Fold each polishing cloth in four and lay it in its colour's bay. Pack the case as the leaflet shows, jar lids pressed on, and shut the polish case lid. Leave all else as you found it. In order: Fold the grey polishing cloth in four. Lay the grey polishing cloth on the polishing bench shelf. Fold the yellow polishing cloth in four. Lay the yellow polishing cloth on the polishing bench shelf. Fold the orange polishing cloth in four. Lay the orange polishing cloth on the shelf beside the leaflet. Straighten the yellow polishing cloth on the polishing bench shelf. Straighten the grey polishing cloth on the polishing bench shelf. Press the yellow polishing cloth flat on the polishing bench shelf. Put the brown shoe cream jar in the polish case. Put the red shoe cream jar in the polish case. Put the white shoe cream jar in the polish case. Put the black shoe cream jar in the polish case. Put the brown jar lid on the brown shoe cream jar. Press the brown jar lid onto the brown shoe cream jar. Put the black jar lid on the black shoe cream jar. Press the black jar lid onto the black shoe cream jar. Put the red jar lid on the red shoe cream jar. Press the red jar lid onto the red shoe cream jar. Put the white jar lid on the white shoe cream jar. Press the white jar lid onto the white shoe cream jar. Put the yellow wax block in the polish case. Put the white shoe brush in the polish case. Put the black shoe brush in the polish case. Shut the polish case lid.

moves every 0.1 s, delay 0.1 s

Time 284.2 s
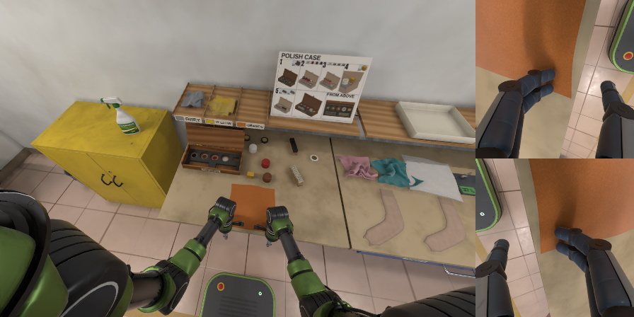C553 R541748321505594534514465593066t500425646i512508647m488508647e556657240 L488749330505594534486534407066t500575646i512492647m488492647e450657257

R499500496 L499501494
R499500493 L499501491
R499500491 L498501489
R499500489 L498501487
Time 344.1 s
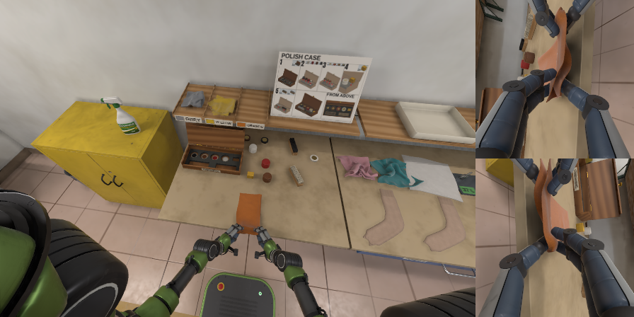C554 R526742321457536583505409542000t500490648i512504648m488506648e564655213 L503742323563536569494590458000t500508647i512494648m488496648e436655231

R500489501 L500489502
Rt500511496
hold
hold
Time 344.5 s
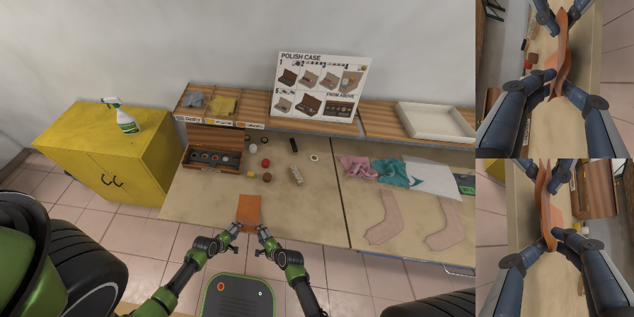C554 R526736322457537583506410543000t500490648i512503648m488505648e564654212 L504737325563537568494590457000t500508647i512494648m488496648e436655229

hold
R501493502 L500492502
R501485505 L501484506500499500500
R501475509500501500500 L501475510
R502468511500502499500 L501469512501498501500
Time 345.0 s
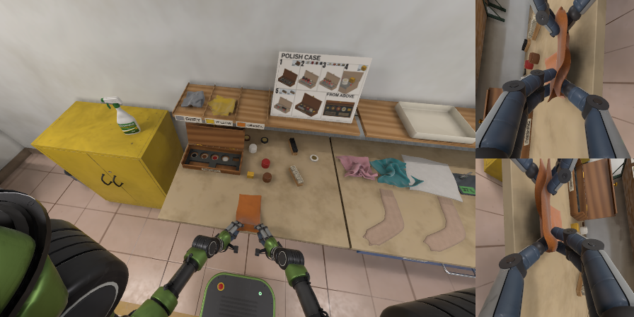C554 R526734323457537583506410543000t500490648i512503648m488506648e564654211 L504735325563537569494590457000t500508647i512494648m488496648e436654229

R502465513 L502464514
R503463514500502499500 L502461514501498501500
R503462515 L502461514
R503461515501502499500 L502461514501498501500
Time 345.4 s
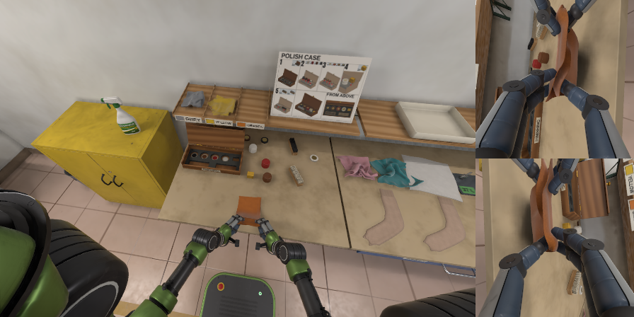C554 R527724327459537583506410543000t500490648i512503648m488506648e564654210 L504724330561537570494590457000t500508647i512494648m488496648e435654227

R503461515501502499500 L502462515501498501500
R502461515501502499500 L502462515502498501500
R502461515502502499500 L502462515502498500500
R502461515502502499500 L503462515502498500500
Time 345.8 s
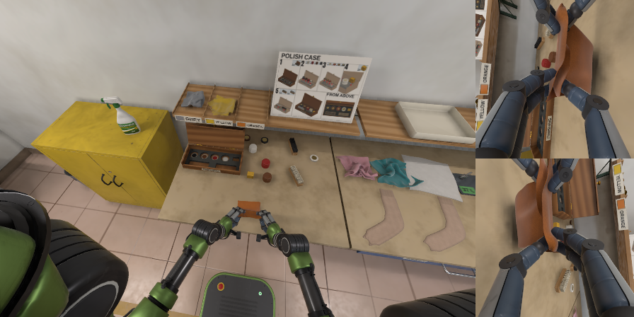C554 R527711332461537584506410542000t500490648i512503648m488506648e564654210 L505712334559537571494590458000t500508647i512494648m488496648e435654227

R502462514502502499500 L503462515502498500500
R501462514502502499500 L503461515502498500500
R500462515502502499500 L503462516502498501500
R500461516502502499500 L503462516502498501500
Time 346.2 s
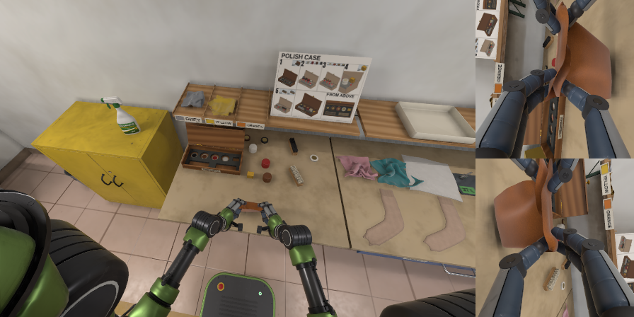C554 R528699337463536586506409540000t500490648i512503648m488506648e564654211 L506700339558536573494591459000t500508647i512494648m488496648e436655229

R501461516502502499500 L502463516503498500500
R502460515502502499500 L501462515503498500500
R503460514502502499500 L501462515502498500500
R504460513 L501461514502498500500
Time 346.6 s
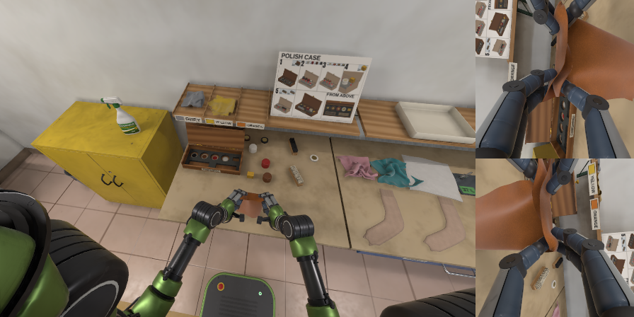C554 R528687342466534587506408538000t500490648i512503648m488506648e563656215 L506688345556535575495592462000t500508647i512495648m488496648e438656232

R503461513502501499500 L501461513
R503462512502501499500 L501460512502499500500
R502462511 L502460511502499501500
R502461511501501499500 L502460511
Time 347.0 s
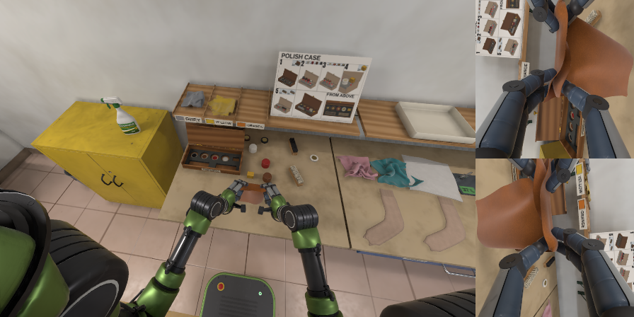C554 R529674346467533588505407537000t500490648i512504648m488506648e562657220 L507675349554533577495593463000t500508647i512494648m488496648e440657236

R502461511501501499500t500512495 L502460511501499500500
R502461511501501499500t500511496 L502460512501498500500
R502461511502502500500 L502460512
R502461511 L502461512502499500500
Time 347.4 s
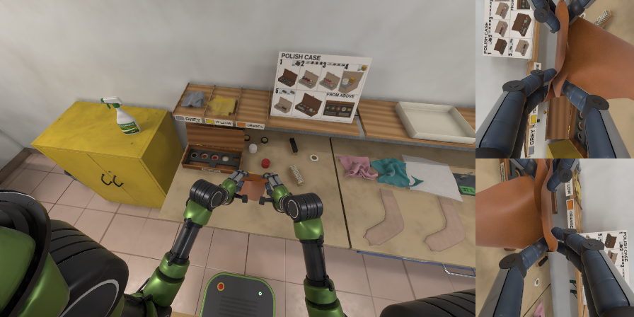C554 R530662350468533589505407536000t500490648i512504648m488506648e561658228 L507662353553533578495593464000t500508647i512494648m488496648e444658243

R501461511 L502461512502499500500
R501460511501501499500 L502461512
R502460512501501499500 L502460511501499500500
R502461512501501499500 L501460511501499500500
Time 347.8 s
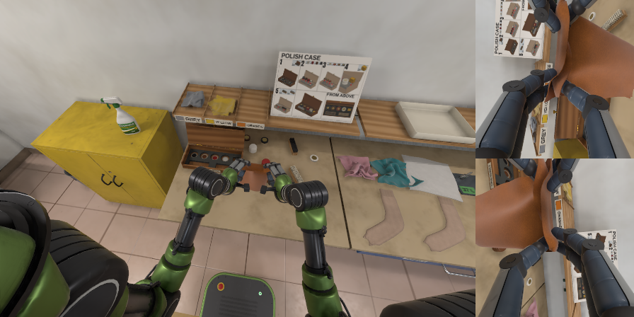C554 R530649354470531590505406534000t500490648i512504648m488506648e559659237 L508650358552531579496594466000t500508647i512494648m488496648e448659252

R502467510 L501465509
R501475507501501499500 L500473506501499500500
R501484504 L500484503
hold
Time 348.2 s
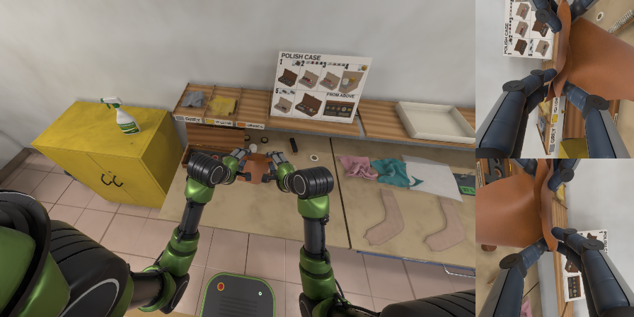C553 R530636354472531591505406534000t500490648i512504648m488506648e556657242 L508636357553531579495594467000t500508647i512494648m488496648e450657258

Rt500512495
Ri500492496m500491496
Rt500514494i500491496m500490496
Ri500490495m500489495 L499499499
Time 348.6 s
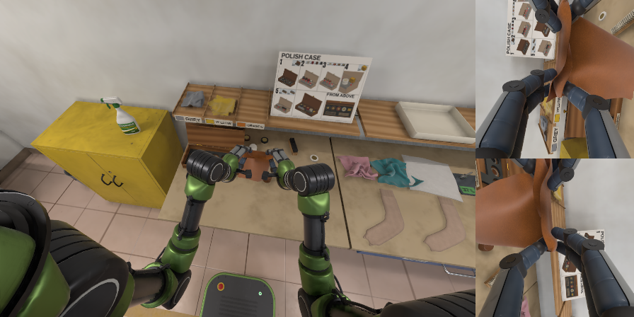C553 R530634354473531591505406533000t500490648i512504648m488506648e555657244 L508635357553530579495594467000t500508647i512494648m488496648e451657259

Rt500515493i500489495
Rt500516493m500488495 B502501500
B509502500
B520505500
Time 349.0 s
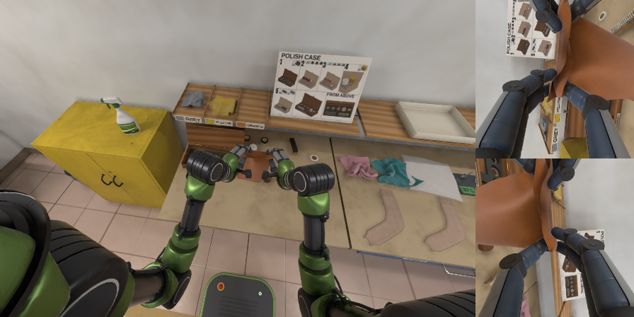C553 R531634354473531591505406533000t500490648i512504648m488506648e555657245 L508634357553530579495594467000t500508647i512494648m488496648e451657260

B531508500
B540511500
B547512501
B551513501
